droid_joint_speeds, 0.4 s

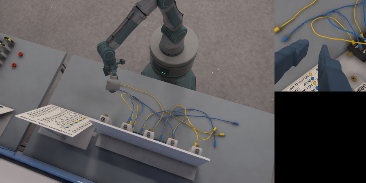R joints 15 12 106 20 58 8, 532 -61 191, 18 25 -95, 52 79 31, 26. Torso joints 50. Base. Camera 866 412 1437, -27 -26 -93, -60 80 -5

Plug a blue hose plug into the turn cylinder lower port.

[0.26, 0.07, 0.26, 0.12, -0.46, 0.25, 0.72, 0.000, 0.000, 0.000, 0.000]
